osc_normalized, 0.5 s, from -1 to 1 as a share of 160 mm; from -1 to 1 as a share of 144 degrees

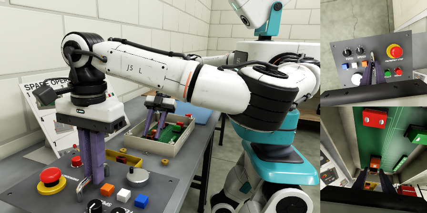R 461 45 37, 17 62 -76, -97 26 0, 43. L 516 459 128, 0 0 -100, 97 -26 0, 12. Base. Camera 336 829 407, 11 -95 -30, -99 -13 3

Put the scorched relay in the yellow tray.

[-0.001, 0.006, -0.003, 0.000, 0.000, 0.000, 0.99, 0.000, 0.000, 0.000, 0.000, 0.000, 0.000, 1.00, 0.000, 0.000, 0.000]
